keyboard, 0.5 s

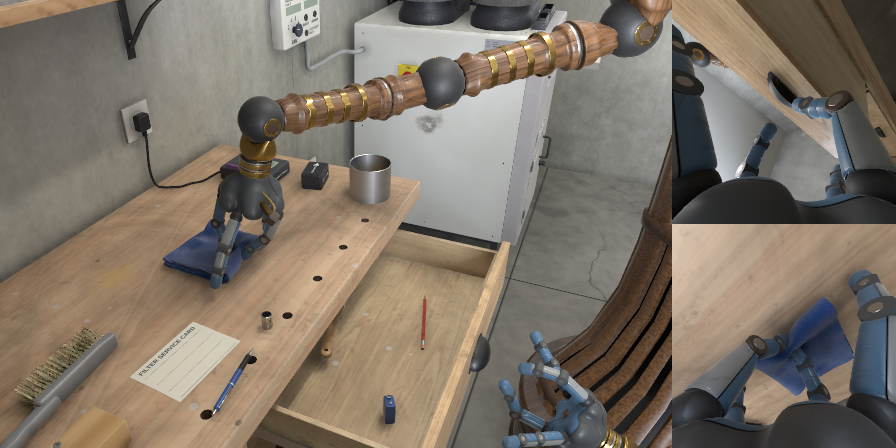R -196 634 944, -20 98 -2, -93 -19 32, 6, tips 0 -2 178, 116 0 177, 0 23 177, -116 0 177. L 329 814 765, -80 -47 38, -43 88 20, 41, tips 0 30 178, 144 0 160, 0 -30 179, -145 0 159. Camera 820, -1 52 86, 100 2 0

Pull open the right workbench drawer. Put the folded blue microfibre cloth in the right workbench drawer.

R> d80 r11 w15 i3 q1 l4 x6 L> x1
